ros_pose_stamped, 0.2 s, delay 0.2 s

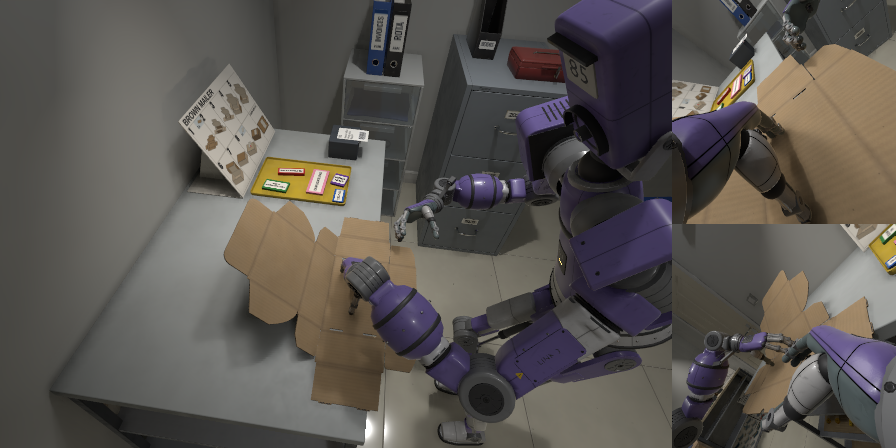R 338 -139 65, -10 99 -7, 100 10 0, 79, tips 15 1 126, 21 94 126, 4 97 126, -13 98 122. L 509 50 20, 17 1 -99, -8 100 0, 96, tips 15 12 123, 22 -102 126, 4 -106 125, -13 -107 122. Base. Camera 519 595 805, 6 -70 -71, -99 -12 4
right_pose: {position: {x: 0.3376, y: -0.1391, z: 0.0646}, orientation: {x: -0.490, y: -0.542, z: -0.459, w: 0.505}}
right_gripper: {position: 0.0794}
right_thumb: {thumb_x: 0.0152, thumb_y: 0.0011, thumb_z: 0.1256}
right_index: {index_x: 0.0208, index_y: 0.0942, index_z: 0.1262}
right_middle: {middle_x: 0.0041, middle_y: 0.0969, middle_z: 0.1256}
right_ring: {ring_x: -0.0126, ring_y: 0.0978, ring_z: 0.1218}
left_pose: {position: {x: 0.5094, y: 0.0496, z: 0.0203}, orientation: {x: -0.038, y: 0.996, z: 0.002, w: 0.085}}
left_gripper: {position: 0.0960}
left_thumb: {thumb_x: 0.0151, thumb_y: 0.0120, thumb_z: 0.1230}
left_index: {index_x: 0.0216, index_y: -0.1018, index_z: 0.1255}
left_middle: {middle_x: 0.0040, middle_y: -0.1065, middle_z: 0.1253}
left_ring: {ring_x: -0.0127, ring_y: -0.1069, ring_z: 0.1217}
base: {forward: 0.0000, left: 0.0000, turn_left: 0.000}

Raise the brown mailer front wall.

right_pose: {position: {x: 0.2698, y: -0.0449, z: 0.0318}, orientation: {x: -0.462, y: -0.497, z: -0.499, w: 0.540}}
right_gripper: {position: 0.0861}
right_thumb: {thumb_x: 0.0152, thumb_y: -0.0033, thumb_z: 0.1247}
right_index: {index_x: 0.0208, index_y: 0.0975, index_z: 0.1251}
right_middle: {middle_x: 0.0041, middle_y: 0.0972, middle_z: 0.1250}
right_ring: {ring_x: -0.0127, ring_y: 0.0983, ring_z: 0.1219}
left_pose: {position: {x: 0.5116, y: 0.0504, z: 0.0006}, orientation: {x: -0.026, y: 0.997, z: -0.006, w: 0.070}}
left_gripper: {position: 0.0959}
left_thumb: {thumb_x: 0.0151, thumb_y: 0.0121, thumb_z: 0.1234}
left_index: {index_x: 0.0217, index_y: -0.1055, index_z: 0.1241}
